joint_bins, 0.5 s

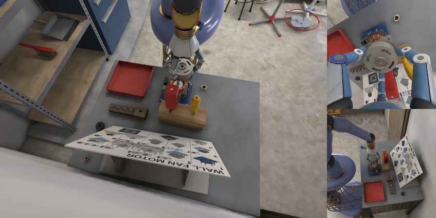R joints -4 14 12 127 -4 39 -19, 399 92 197, 1 2 -100, 80 61 2, 72, tips 0 -45 146, 37 21 146, -38 22 146. Torso joints 594. Base. Camera 800 142 688, -41 -14 -90, -23 97 -5

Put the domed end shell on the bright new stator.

130 138 125 134 124 112 126 103 128 128 128 128 128 128 128 128 128 128 128 128 128
